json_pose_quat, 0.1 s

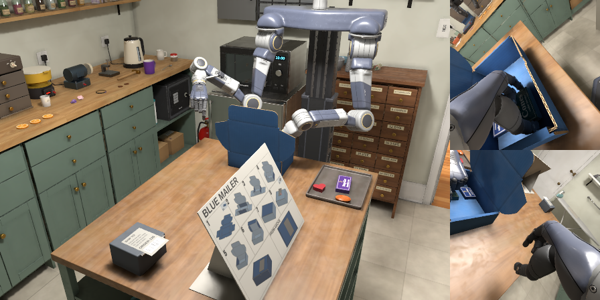R 421 -376 1048, 15 9 -99, 84 51 17, 22, tips 15 21 125, 15 73 125, 6 43 74, -10 40 66, -21 39 60. L 402 -44 897, 0 -1 -100, -2 100 -1, 44, tips 15 -5 124, 15 -84 125, 6 -45 63, -10 -43 56, -22 -42 51. Base. Camera 1801 470 1685, -79 -42 -45, -47 88 -2
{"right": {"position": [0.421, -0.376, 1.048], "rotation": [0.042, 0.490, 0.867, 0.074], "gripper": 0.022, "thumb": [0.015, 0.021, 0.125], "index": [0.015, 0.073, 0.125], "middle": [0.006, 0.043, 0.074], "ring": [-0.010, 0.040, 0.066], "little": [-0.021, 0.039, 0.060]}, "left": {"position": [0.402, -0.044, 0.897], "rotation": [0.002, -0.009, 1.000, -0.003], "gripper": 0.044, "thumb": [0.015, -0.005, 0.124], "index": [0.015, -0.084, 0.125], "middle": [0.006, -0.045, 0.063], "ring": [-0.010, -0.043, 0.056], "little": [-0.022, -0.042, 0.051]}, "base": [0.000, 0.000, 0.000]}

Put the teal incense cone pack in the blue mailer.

{"right": {"little": [-0.022, 0.040, 0.059]}, "left": {"rotation": [0.002, -0.009, 1.000, -0.001], "thumb": [0.015, -0.004, 0.124], "index": [0.015, -0.086, 0.125], "middle": [0.006, -0.045, 0.062], "little": [-0.021, -0.041, 0.051]}}
